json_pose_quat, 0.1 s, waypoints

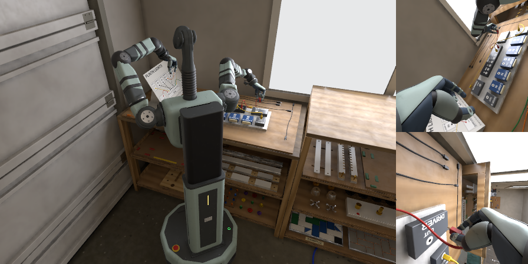R 337 -596 131, -51 25 -82, -42 -91 -2, 1, tips 17 30 104, 13 49 105, 6 38 52, -8 36 47. L 484 -40 378, -1 0 -100, -54 84 1, 13, tips 13 -21 104, 13 -57 105, 5 -37 62, -9 -34 55. Base. Camera -982 333 996, 77 -27 -58, -35 -93 -3
{"right": {"position": [0.337, -0.596, 0.131], "rotation": [0.074, -0.933, 0.204, 0.288], "gripper": 0.001, "thumb": [0.017, 0.030, 0.104], "index": [0.013, 0.049, 0.105], "middle": [0.006, 0.038, 0.052], "ring": [-0.008, 0.036, 0.047]}, "left": {"position": [0.484, -0.040, 0.378], "rotation": [0.003, 0.283, -0.959, -0.002], "gripper": 0.013, "thumb": [0.013, -0.021, 0.104], "index": [0.013, -0.057, 0.105], "middle": [0.005, -0.037, 0.062], "ring": [-0.009, -0.034, 0.055]}, "base": [0.000, 0.000, 0.000]}

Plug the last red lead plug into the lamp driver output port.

{"right": {"position": [0.325, -0.580, 0.124], "rotation": [0.073, -0.912, 0.231, 0.332], "gripper": 0.000, "thumb": [0.015, 0.045, 0.099], "index": [0.016, 0.032, 0.099], "ring": [-0.008, 0.035, 0.048]}, "left": {"rotation": [0.001, 0.288, -0.958, 0.000], "gripper": 0.014, "thumb": [0.013, -0.020, 0.105], "index": [0.013, -0.058, 0.105]}}
